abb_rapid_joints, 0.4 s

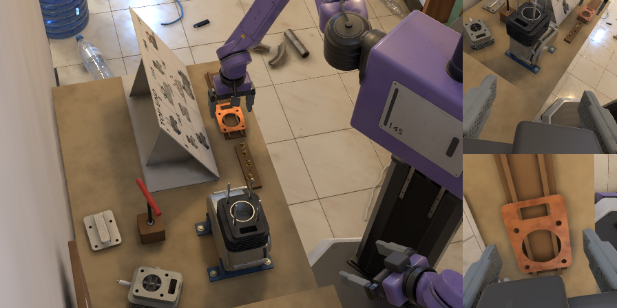R joints 78 133 46 115 59 46 -80, 80 -541 49, 0 0 -100, -83 56 0, 94. L joints 104 65 70 124 -29 -52 -49, 395 63 355, -10 -80 -59, -99 13 0, 94. Torso joints 829. Base. Camera 1100 268 1592, -47 -37 -80, -66 75 5
T_ROB_R: MoveAbsJ [78.0,133.2,45.8,115.5,58.5,45.9,-80.1], vmax, fine, tool0;
T_ROB_R: g_MoveTo 93.7;
T_ROB_L: MoveAbsJ [104.1,64.6,70.1,124.1,-28.9,-51.7,-48.9], vmax, fine, tool0;
T_ROB_L: g_MoveTo 94.0;
Set_torso [829.3];
Set_base [0.0,0.0,0.0];

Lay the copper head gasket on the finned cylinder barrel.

T_ROB_R: MoveAbsJ [82.0,131.0,40.2,112.3,56.8,42.7,-77.4], vmax, fine, tool0;
T_ROB_R: g_MoveTo 94.0;
T_ROB_L: MoveAbsJ [104.1,64.6,70.1,124.1,-28.9,-51.7,-49.0], vmax, fine, tool0;
